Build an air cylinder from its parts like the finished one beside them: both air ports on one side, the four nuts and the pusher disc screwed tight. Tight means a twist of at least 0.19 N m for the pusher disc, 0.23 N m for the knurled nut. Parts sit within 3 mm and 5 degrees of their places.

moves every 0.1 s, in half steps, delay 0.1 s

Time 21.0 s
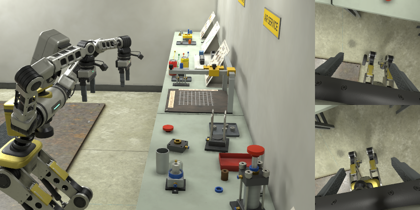C520 R421646673500600500486500401110e374610622 L454657759500600500486500401110e405621808

hold
R500498500 L500498500
R500490500e500490500 L500490500e500490500
R500480500e500478500 L500480500e500478500
R500470500e500468500 L500470500e500468500
R500462500e500462500 L500462500e500462500
R500452500e501458502 L500452500e499456498
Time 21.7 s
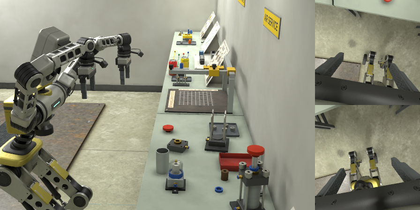C520 R421641673500600500486500401110e374604622 L454652759500600500486500401110e405615808

R500448500e501456502 L500448500e499454496
R500450500e501458502 L500450500e499456498
R500456500e500458500 L500456500e500458500
R500460500e500458500 L500460500e500458500
R500460500e500458500 L500460500e500458500
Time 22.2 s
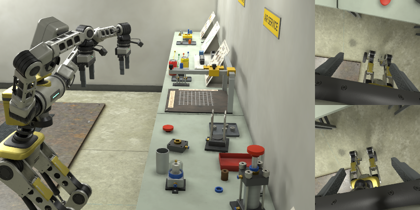C520 R421628673500600500486500401110e374592622 L454639759500600500486500401110e404603808

R500460500e500460500 L500460500e501460502
R500460500e500460500 L500460500e500460500
R500462500e500460500 L500462500e500460500
R500462500e500460500 L500462500e500460500
R500460500e500460500 L500460500e500460500
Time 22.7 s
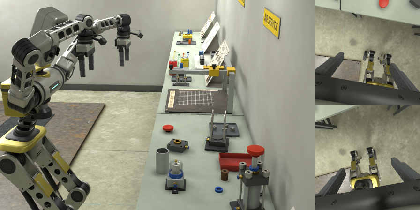C520 R421617673500600500486500401110e374581622 L454628759500600500486500401110e404592808

R500460500e500460500 L500460500e500460500
R500460500e500460500 L500460500e500460500
R500460500e500460500 L500460500e500460500
R500460500e500460500 L500460500e500460500
R500460500e500460500 L500460500e500460500
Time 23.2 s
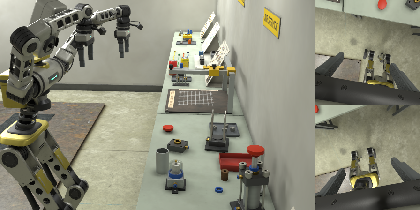C520 R421606673500600500486500401110e374570622 L454617759500600500486500401110e404581808

R500462500e500460500 L500462500e501460502
R500460500e500460500 L500460500e500460500
R500462500e500460500 L500462500e500460500
R500460500e500460500 L500460500e500460500
R500462500e500460500 L500462500e501460502
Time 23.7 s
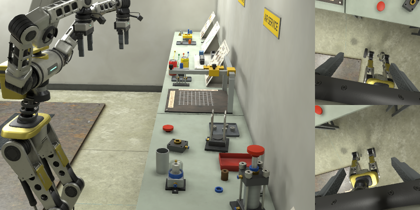C520 R421595673500600500486500401110e374559622 L454606759500600500486500401110e404570808

R500470500e501462496 L500470500e501464504
R500480500e501470496 L500480500e501472504
R500490500
hold
hold
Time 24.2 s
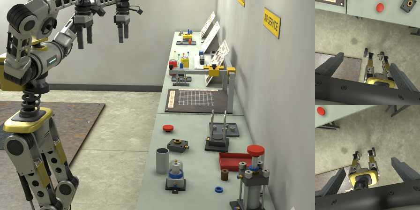C520 R420589673500600500486500401110e374553622 L454600759500600500486500401110e405564808

hold
hold
L500498500 B505500495
B516500484
B530499470
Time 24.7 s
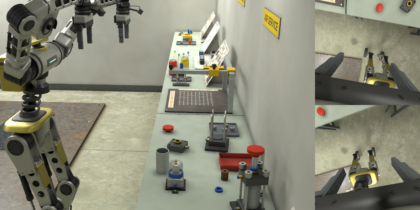C520 R421589672500600500484500401110e374553621 L457600757501600500484500401110e409564807

R507502496 L507502496 B542498457
B552498447
L503500495 B558497441
B561497438
B559497440
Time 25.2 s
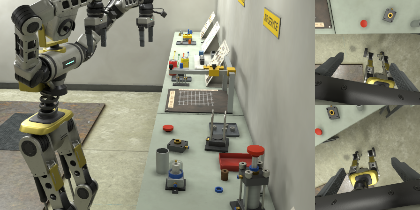C520 R439589650500600500464500407110e382553610 L491600727500600500464500407110e453564785

R499500498 B553497445
B545497454
B534498465
L497498503 B520500479
B508500494
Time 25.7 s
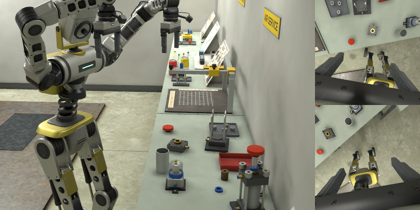C520 R450589631500600501450500413110e387553601 L513600698500600500450500413110e485564763

L496498507 B509500510
L497498505 B521501526
R508502498 B536502540
R514504498 L510506499 B548502551
B557502559
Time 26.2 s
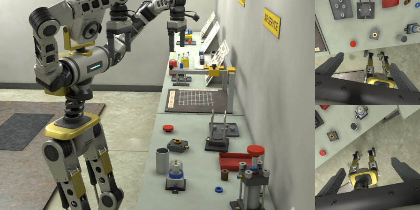C520 R469589632500600500460500408110e411553594 L524600706500600500460500408110e489564766

B561503564
B561504566
B558504563
B551503556
B542502545
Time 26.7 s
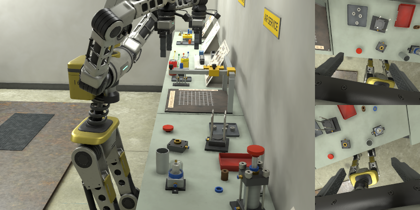C520 R513589639500600500483500402110e464553589 L548600724500600500483500401110e500564774

B530501532
B516500517
hold
R493498498 L495496497
hold
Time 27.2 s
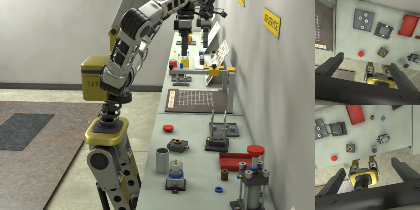C520 R523589642500600500489500401110e478553589 L553600729500600500489500401110e502564776

hold
hold
hold
hold
hold
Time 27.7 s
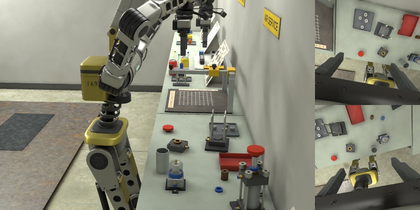C520 R523589642500600500489500401110e477553589 L553600729500600500489500401110e502564776

hold
hold
L499498502
L500498508500498500500
L500496515501496498500
L497496519501494498500e484496509
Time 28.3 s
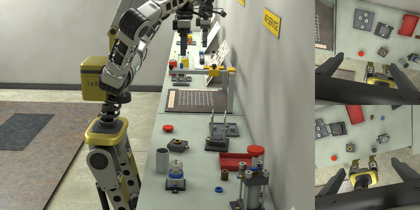C520 R523589642500600500489500401110e478553589 L554600730500600500490500401110e502564777

L496494524501492496500e478494510
L496492530501492496500e476496513
L495492535501490496500e473496516
L492492539501488496500e470496518
L489492544501488496500e466498520
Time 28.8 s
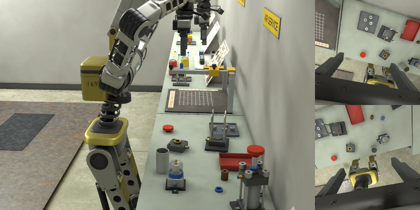C520 R523589642500600500489500401110e478553589 L552598738504600501498501400110e495563781

L488492549501488496500e464502520
L487494553499486496500e461504523
L484494556498484494500e457506526
L480498557497484495500e453508527
L478500558495484495500e453512527
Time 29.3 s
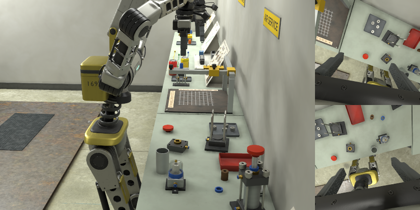C520 R523589642500600500489500401110e478553589 L549596752509600501511500401110e484565787

L476504556495484495500e453516527
L474510557493484498500e453520527
L473514555491484498500e455524526
L472518551491486498500e456530528
L471524547489488499500e458536528
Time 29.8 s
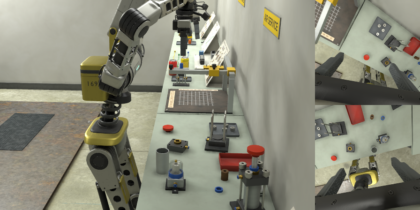C520 R523589642500600500489500401110e478553589 L542599767513599495526492404110e471571795

L474530540487490499500e460540527
L476534533485492500500e466542526
L478538527485494500500e470548527
L480542518484496500500e476552525
L484544509484498500500e481552522
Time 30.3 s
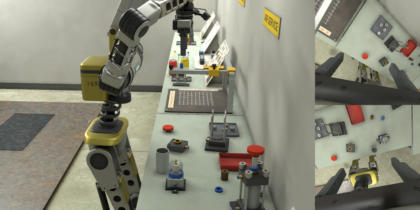C520 R523589642500600500489500401110e478553589 L535608777515597483533479408110e462584803

L489546499484502500500e489554520
L493546489484506502500e497558519
L495546483484508502500e504552515
L499544473486510502500e510552514
L501540465488512501500e518552512
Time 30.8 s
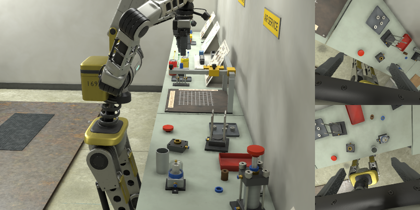C520 R523589642500600500489500401110e478553589 L533620774513593467530464411110e461599808

L505536457488516501500e525550510
L505532451490518501500e531542506
L506528447492520500500e535538505
L504524445494522500500e534530503
L503518443498522499500e540520502
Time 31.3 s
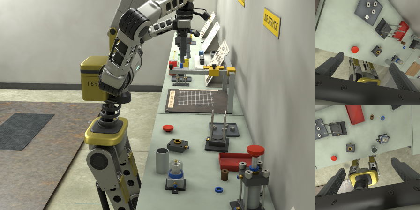C520 R523589642500600500489500401110e478553589 L534629762506590456515456411110e470610809

L501514444499522498500e541514499
L500512444501524498500
L499510449503524497500
L497508451505522497500e543502491
Re499498498 L494506454508520498500e535488493
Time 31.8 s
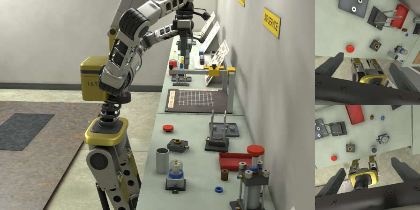C520 R523589642500600500489500401110e478553589 L534633747498590457495457410110e482612808

L491506459510520497500e532480489
L490504461513522494500e534474489
L491504465515520494500e530470488
L491504473514516496500e524472489
L491502482514514496500e522472488
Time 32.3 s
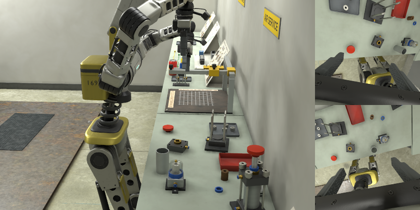C520 R523589642500600500489500401110e478553589 L532634737495595468477468408110e490606805

L490504486515514496500e518470489
L491504490515512496500e514470490
L492502494514510496500e510468489
L493502498514508496500e506468490
L492502500514506496500
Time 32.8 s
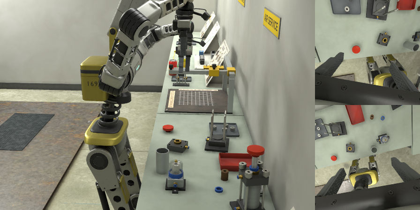C520 R523589642500600500489500401110e478553589 L529635734496598482466481408110e493598802

L492502502514504496500e502472491
L495500503512504497500e499470490
L495500503512504497500
L495502505510504497500e498480494
L497500505508502498500
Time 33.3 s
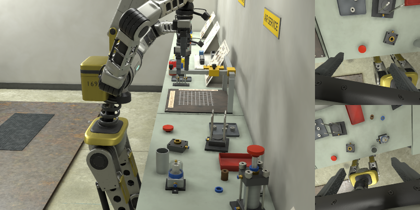C520 R523589642500600500489500401110e478553589 L527636735498600494461494408110e493591800

L497500505508500498500e497482495
L497500505506500498500e496484493
L499500504504502499500e495488497
L499500502504502499500
hold
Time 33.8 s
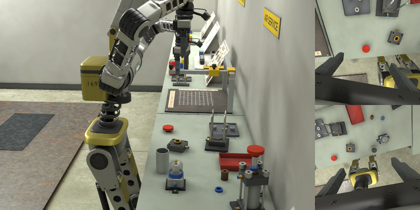C520 R523589642500600500489500401110e478553589 L527636736500600499460499408110e492587799

hold
hold
R498516499
R493536498500500500494
R490566492500502500500 L500500500
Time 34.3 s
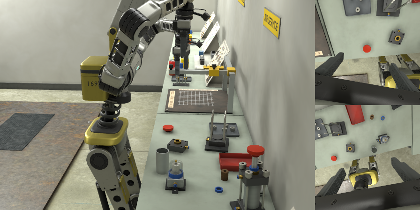C520 R522592642500600500489500401110e478554587 L527636736500600500460500408110e492587799

R485592490500504500494e511536458
R482610488e513540455
R480618489500502500495e509534462
R478620489500502500500e509530471
R478620489500504500495e512530476
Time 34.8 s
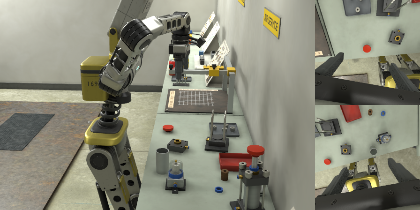C520 R518619639500600500486500401095e480563577 L527635736500600500460500408110e492588799

R480620489e516528481
R480620489500504500495e524528487
R478620489e533530491
R478620487500502500495e544548486
R480620487500502500500e554574479
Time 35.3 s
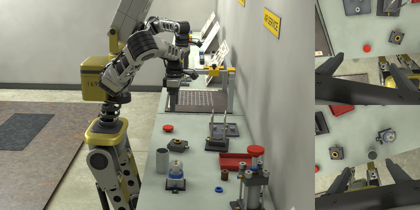C520 R512652636500600499484499401080e488573573 L527635736500600500460500408110e492588799

R480620489502504499497e555598475
R483610490e543602476
R485594492499502498500e532596481
R488566493e516576483
R493540496e505554486
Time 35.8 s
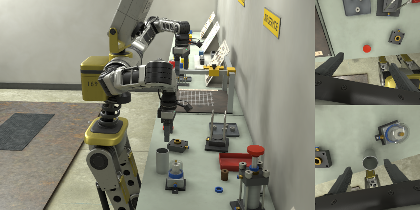C520 R507681633499600500481500402077e499597568 L527636736500600500460500408110e492588799

R498518499
hold
hold
R500500500
R500502500500500500497
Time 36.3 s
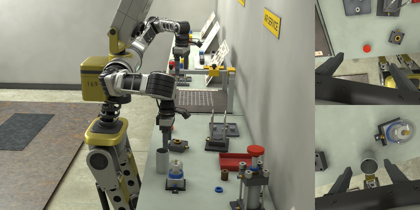C520 R507685633500600500481500402077e499601567 L527636736500600500460500408110e492588799

R492508500
R484518502
R478536504
R478552504500502500496e510558497
R486558502e505566495
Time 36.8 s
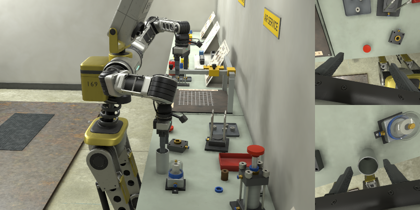C520 R502692634500600500481500402070e501608568 L527636736500600500460500408110e492588799

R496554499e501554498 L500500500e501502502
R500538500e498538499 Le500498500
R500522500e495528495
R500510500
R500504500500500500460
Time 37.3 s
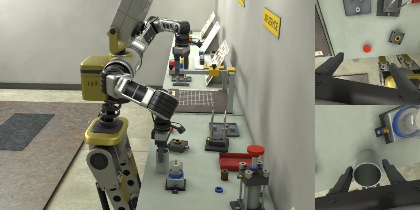C520 R502702633500600500480500402070e501618567 L527636736500600500460500408110e492587799

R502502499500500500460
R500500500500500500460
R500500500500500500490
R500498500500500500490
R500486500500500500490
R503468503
